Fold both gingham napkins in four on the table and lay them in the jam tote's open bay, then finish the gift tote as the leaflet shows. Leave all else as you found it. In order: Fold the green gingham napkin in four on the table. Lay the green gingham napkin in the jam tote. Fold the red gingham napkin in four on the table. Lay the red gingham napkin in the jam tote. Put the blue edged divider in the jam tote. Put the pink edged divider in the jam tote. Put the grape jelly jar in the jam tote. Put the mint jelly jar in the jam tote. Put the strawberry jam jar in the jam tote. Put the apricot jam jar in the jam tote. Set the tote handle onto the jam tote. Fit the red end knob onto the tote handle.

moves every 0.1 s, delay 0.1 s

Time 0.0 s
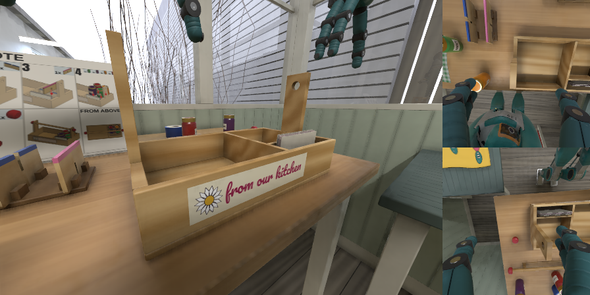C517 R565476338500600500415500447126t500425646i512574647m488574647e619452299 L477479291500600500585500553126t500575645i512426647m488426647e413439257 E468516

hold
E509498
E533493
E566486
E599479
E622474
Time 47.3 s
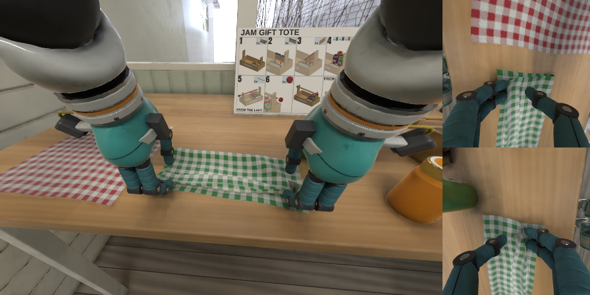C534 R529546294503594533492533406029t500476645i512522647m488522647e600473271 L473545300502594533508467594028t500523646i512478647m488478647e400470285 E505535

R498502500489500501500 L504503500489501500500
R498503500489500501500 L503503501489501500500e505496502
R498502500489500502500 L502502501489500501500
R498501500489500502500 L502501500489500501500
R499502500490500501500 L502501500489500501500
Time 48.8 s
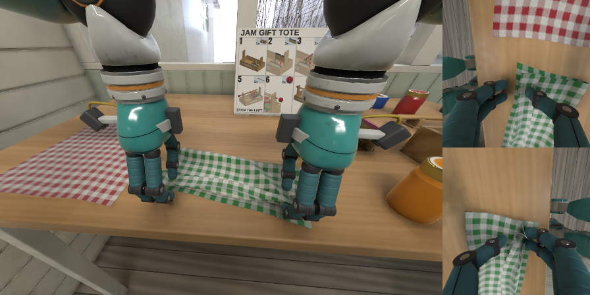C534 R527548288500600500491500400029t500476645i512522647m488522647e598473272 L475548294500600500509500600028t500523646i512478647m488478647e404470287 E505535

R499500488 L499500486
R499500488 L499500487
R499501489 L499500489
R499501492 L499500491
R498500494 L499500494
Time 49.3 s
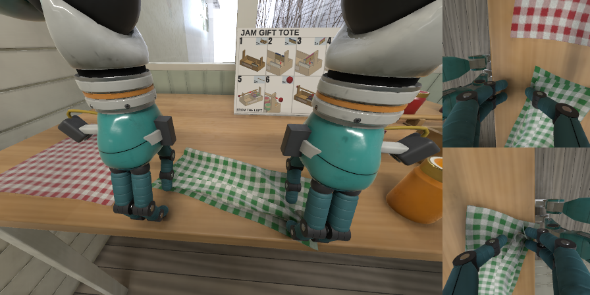C534 R526548282500600500491500400029t500476645i512522647m488522647e599473271 L475547288500600500509500600028t500523646i512478647m488478647e402470286 E505535

R499500496 L500500497
L500500499
hold
hold
R500500502t500497500i500503500m500503500 L499498503t500501500m500499500
R500500503499500500500t500496500i500505500m500505500 L498495506t500503500i500497500m500497500
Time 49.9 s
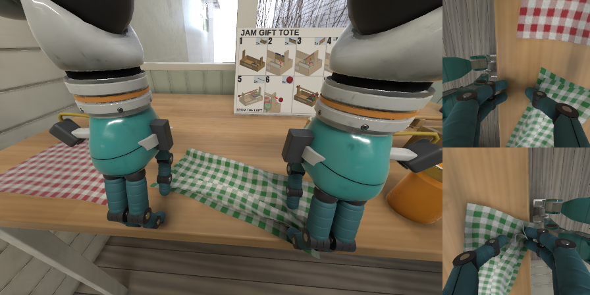C534 R526548280500600500491500400029t500476645i512522647m488522647e599473272 L474547286500600500509500600028t500523646i512478647m488478647e402470286 E505535

R500499506498500500500t500491500i500510500m500510500 L496492510
R500499508497500500500t500496500i500504500m500504500 L495490513t500503500i500496500m500497500
R501499508497500500500t500490500i500509500m500510500 L494488515t500503500m500497500
R501499508498500500500t500496500i500504500m500504500 L494487515t500503500i500497500m500497500
R501499507499500500500t500489500i500511500m500511500 L495490511
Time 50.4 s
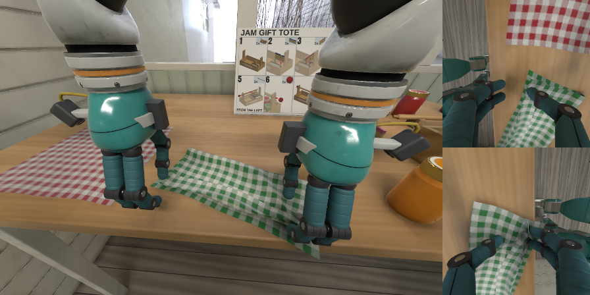C534 R526547283500600496491496400045t500468645i512531647m488530647e598473272 L472543292500600500509500600036t500527646i512474647m488474647e400467285 E505535

R501500505499500500500t500491500i500510500m500510500 L497494507
hold
L499499501
Le500496500
L500500500
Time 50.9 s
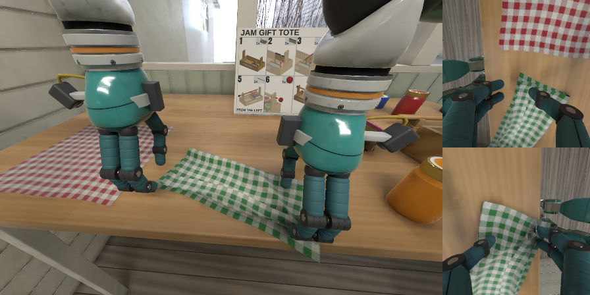C534 R527547285500600495491495401068t500457645i512542647m488542647e598473272 L471540295500600500509501600040t500529646i512472647m488472647e399465284 E505535

hold
hold
hold
R500501500
hold
R500501500
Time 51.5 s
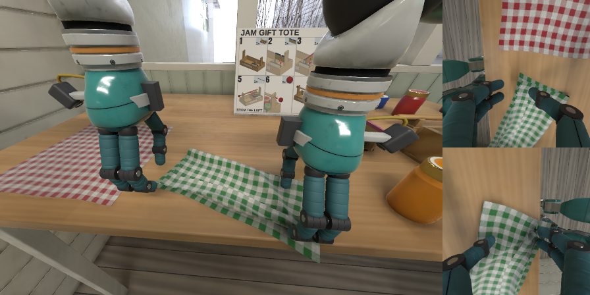C534 R527548285500600495491495401069t500456645i512543647m488543647e598473272 L471540295500600500509500600040t500529646i512472647m488472647e399464284 E505535

R500501500
R500502500
hold
R500501499
hold
R500501500
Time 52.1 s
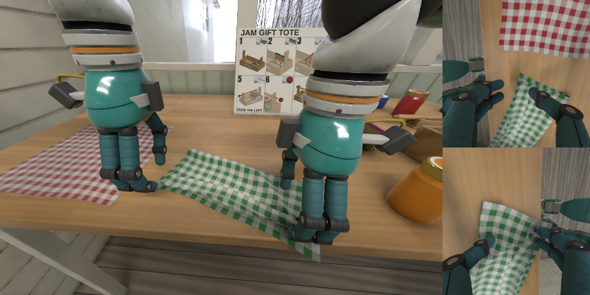C534 R527548285500600495491495401069t500456645i512543647m488543647e598473272 L471540295500600500509500600040t500529646i512472647m488472647e399464284 E505535

hold
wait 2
R500501502
R500501505t500499500
R499501507
R499501509
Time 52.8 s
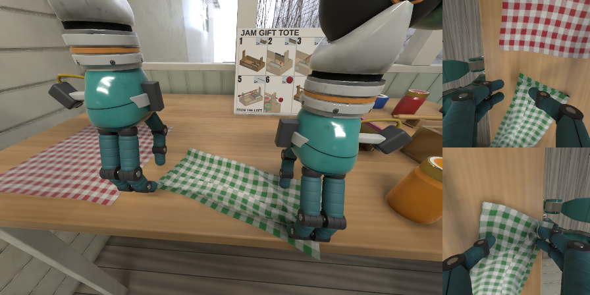C534 R527548286500600495491495401069t500457645i512543647m488543647e598474272 L471540295500600500509500600040t500529646i512472647m488472647e399464284 E505535

R500501512
R500501514
R500501514t500498501
R500502514
R500501514
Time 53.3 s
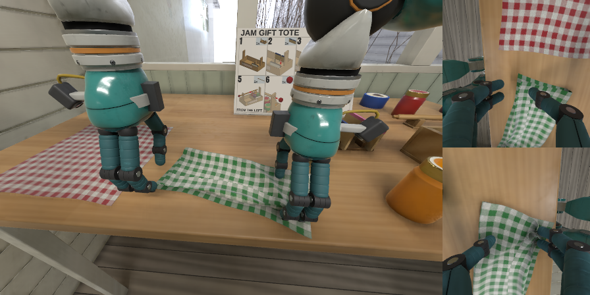C534 R526548293500600495491495401069t500457645i512543647m488543647e596474273 L471540295500600500509500600040t500529646i512472647m488472647e399464284 E505535

R500502514t500497500
R500502514t500497500
R500501513
R500501512t500497500
R500501511
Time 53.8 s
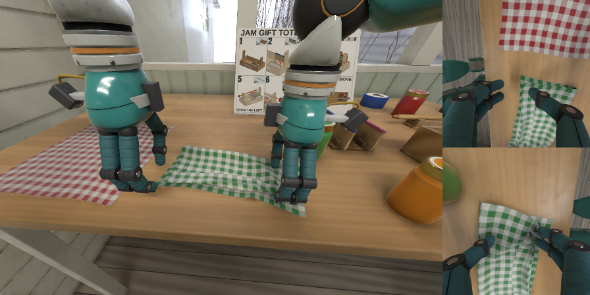C534 R526548300500600495491495401070t500456646i512543647m488543647e594474274 L471540295500600500509500600040t500529646i512472647m488472647e399464284 E505535

R500501509
R500501507
hold
hold
hold
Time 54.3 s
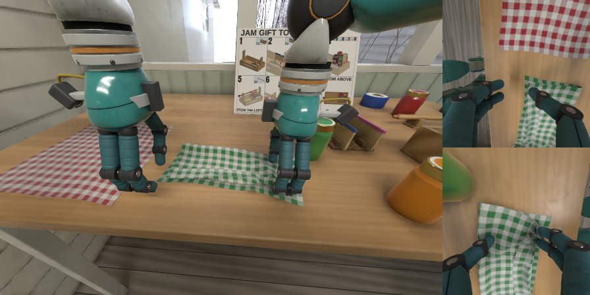C534 R526548303500600495491495401070t500455645i512543647m488543647e592474275 L471540295500600500509500600040t500529646i512472647m488472647e399464284 E505535

R500501499t500493500i500505500m500505500
R499501497
R500501495t500489500i500508500m500508500
R500501495t500490500m500507500
R500501495t500489500i500507500m500509500
R499501494t500489499i500507500m500511500
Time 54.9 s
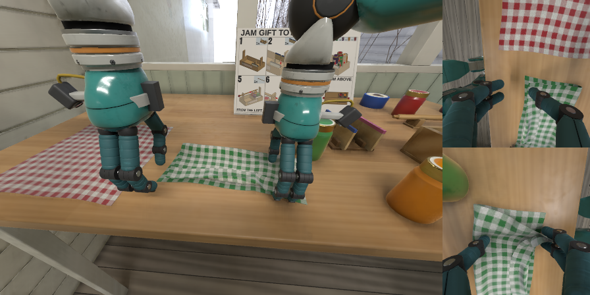C534 R526548301500600495491495401086t500446646i512550647m488549647e593474275 L471540295500600500509500600040t500529646i512472647m488472647e399464284 E505535

R499501494t500490498i500506499m500512499
R500501495t500488497i500508499m500517498
R500500496i500506500m500518498
R500500498t500491498m500516497
Rt500501501i500501500m500503499
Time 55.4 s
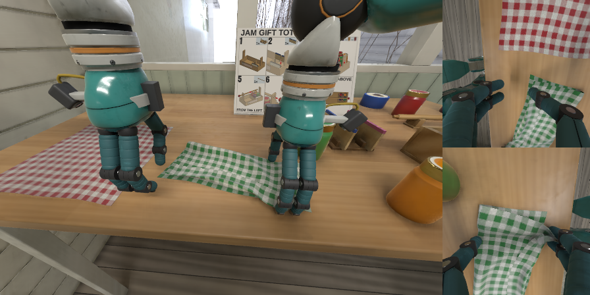C534 R526549299500600495491495401114t500432644i512561647m488564646e594474274 L471540295500600500509500600040t500529646i512472647m488472647e399464284 E505535

Rt500506502m500495501
Rt500507502m500493501
Rm500495501
Rt500502501i500499500
Rt500507502i500494501m500495502
